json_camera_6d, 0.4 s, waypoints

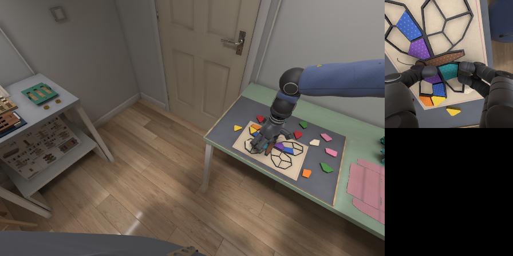R 344 83 846, 3 65 76, -85 42 -33, 44, tips 0 -36 159, 15 30 160, -15 31 160. Camera 718, 0 -67 -75
{"arm": {"position": [0.344, 0.083, 0.846], "rotation": [0.531, 0.630, -0.567, -0.846, 0.422, -0.325], "gripper": 0.044, "thumb": [0.000, -0.036, 0.159], "index": [0.015, 0.030, 0.160], "middle": [-0.015, 0.031, 0.160]}}

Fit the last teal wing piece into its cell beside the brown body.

{"arm": {"position": [0.440, -0.015, 0.916], "rotation": [0.255, 0.725, -0.640, -0.967, 0.199, -0.159], "gripper": 0.043, "thumb": [0.000, -0.034, 0.158], "index": [0.015, 0.031, 0.160], "middle": [-0.015, 0.032, 0.160]}}
